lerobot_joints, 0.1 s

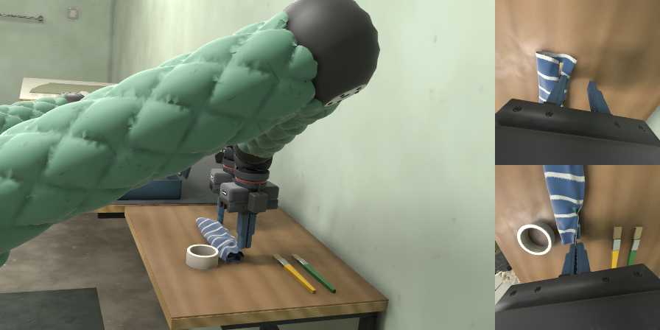R joints 121 15 -119 104 -63 65 161, 694 108 50, 0 0 -100, 100 8 0, 2. L joints 93 54 -88 108 92 -94 -45, 744 290 24, -1 0 -100, 98 -18 -1, 40. Torso joints 483. Camera 216 -846 476, 43 87 -24, 90 -41 11
{"right_j1.pos": 121.5, "right_j2.pos": 15.0, "right_j3.pos": -119.2, "right_j4.pos": 104.0, "right_j5.pos": -63.1, "right_j6.pos": 64.5, "right_j7.pos": 160.7, "right_grip.pos": 2, "left_j1.pos": 93.1, "left_j2.pos": 53.7, "left_j3.pos": -88.4, "left_j4.pos": 108.5, "left_j5.pos": 92.5, "left_j6.pos": -94.1, "left_j7.pos": -45.2, "left_grip.pos": 36, "t1.pos": 482.6}

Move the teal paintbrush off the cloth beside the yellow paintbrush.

{"right_j1.pos": 121.3, "right_j2.pos": 14.7, "right_j3.pos": -119.3, "right_j4.pos": 103.8, "right_j5.pos": -63.3, "right_j6.pos": 64.4, "right_j7.pos": 160.8, "right_grip.pos": 3, "left_j1.pos": 93.2, "left_j2.pos": 53.7, "left_j3.pos": -88.4, "left_j4.pos": 108.7, "left_j5.pos": 92.1, "left_j6.pos": -94.2, "left_j7.pos": -45.6, "left_grip.pos": 36, "t1.pos": 482.5}
